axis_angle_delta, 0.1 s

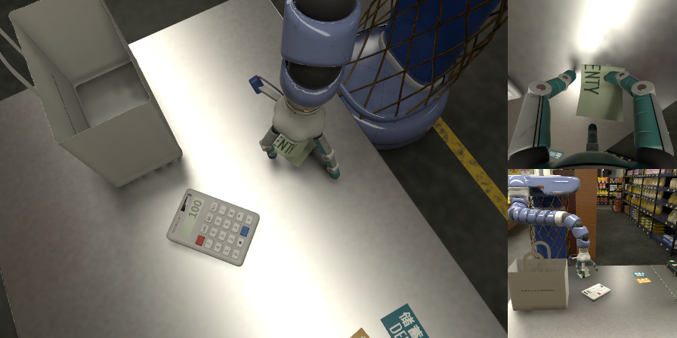R 698 351 21, 10 2 -100, -99 10 -9, 96, tips 0 -37 151, 29 16 149, -84 49 139. Camera 871 581 671, -13 -32 -94, -88 47 -4

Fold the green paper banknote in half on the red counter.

position: 0.4 -0.3 2.6; rotation: 0.04 0.18 -0.98 7.2; gripper: 9.7; thumb: 0.0 0.0 -0.1; index: -0.1 0.2 0.0; middle: 0.1 0.0 0.0
